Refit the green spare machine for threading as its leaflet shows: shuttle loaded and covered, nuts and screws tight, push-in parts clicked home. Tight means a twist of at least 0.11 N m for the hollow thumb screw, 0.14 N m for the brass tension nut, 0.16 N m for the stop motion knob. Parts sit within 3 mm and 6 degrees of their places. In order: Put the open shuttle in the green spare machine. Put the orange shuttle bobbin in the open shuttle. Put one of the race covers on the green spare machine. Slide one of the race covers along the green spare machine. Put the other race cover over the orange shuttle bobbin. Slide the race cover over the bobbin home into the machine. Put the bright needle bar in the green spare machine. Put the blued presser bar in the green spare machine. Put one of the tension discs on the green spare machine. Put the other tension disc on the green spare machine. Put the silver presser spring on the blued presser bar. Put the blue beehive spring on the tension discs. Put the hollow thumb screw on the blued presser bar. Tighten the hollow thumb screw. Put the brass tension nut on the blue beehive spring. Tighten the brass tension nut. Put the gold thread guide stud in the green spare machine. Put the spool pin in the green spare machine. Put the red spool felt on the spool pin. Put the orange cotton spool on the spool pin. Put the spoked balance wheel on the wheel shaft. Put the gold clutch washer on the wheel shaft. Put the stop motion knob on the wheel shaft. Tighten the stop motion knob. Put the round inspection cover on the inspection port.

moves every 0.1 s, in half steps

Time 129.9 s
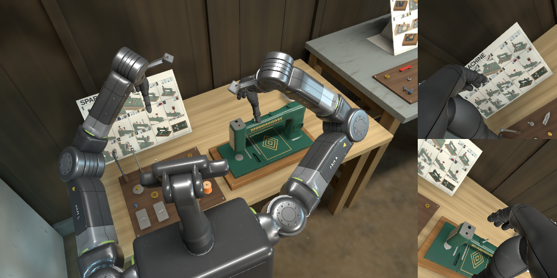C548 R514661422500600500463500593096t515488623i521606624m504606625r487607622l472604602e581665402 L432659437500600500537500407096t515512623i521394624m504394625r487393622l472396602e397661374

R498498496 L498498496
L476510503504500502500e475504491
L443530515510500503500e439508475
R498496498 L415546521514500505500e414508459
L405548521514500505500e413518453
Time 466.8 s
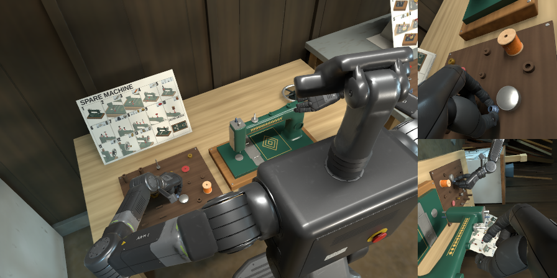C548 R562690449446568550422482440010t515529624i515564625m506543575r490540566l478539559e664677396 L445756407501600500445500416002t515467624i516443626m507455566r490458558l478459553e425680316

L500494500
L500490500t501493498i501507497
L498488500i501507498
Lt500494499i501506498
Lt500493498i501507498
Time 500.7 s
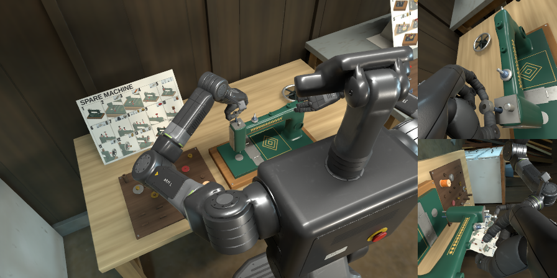C548 R562691449446568549422481440010t515529624i515564625m506543575r490540566l478539559e664677396 L505695449493600504430498428009t517471606i518438608m506455562r490457556l478458551e445672373

L498506496
L500506498502500500500
L498504498
L498504498
L498504498
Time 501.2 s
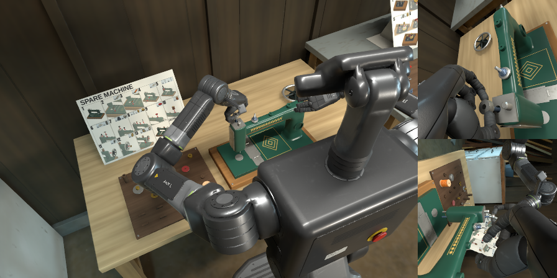C548 R562690449446568549422481440010t515529624i515564625m506543575r490540566l478539559e664677396 L505697449492600506430499428009t517471606i518438608m506455562r490457556l478458551e445673372

L500506498
L500504498
L500504498
L498504498
L498506498
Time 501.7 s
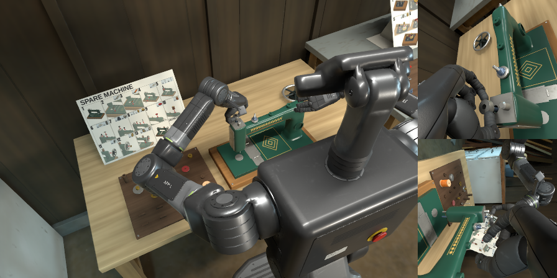C548 R562690449446568549422481440010t515529624i515564625m506543575r490540566l478539559e664677396 L505698449492600506430499428009t517471606i518438608m506455562r490457556l478458551e445674372

L498506498
L498506498
L498506498
L500504498
L500504498
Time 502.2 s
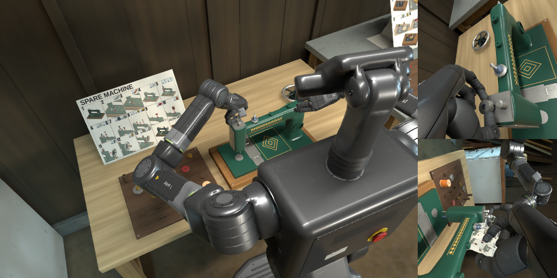C548 R562690449446568549422481440010t515529624i515564625m506543575r490540566l478539559e664677396 L505700449492600506430499428009t517471606i518438608m506455562r490457556l478458551e445675371

L500504498
L498504498
hold
L498498498
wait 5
Lt500499500i501504499
Lt500499500i500501500
Lt500501500i500499500
Lt500502500i500498500
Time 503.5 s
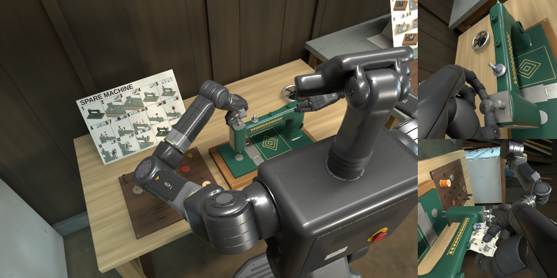C548 R562690449446568549422481440010t515529624i515564625m506543575r490540566l478539559e664677396 L505701449492600506430499428009t518471607i518438609m506455562r490457556l478458551e445676371

Lt500503500i500498500
hold
L498498498498500498500
L498496498496500494500t499499499i499498499m500501503r500501502l500501502
L500496498493500490500t499498500m500502507r500501504l500501503
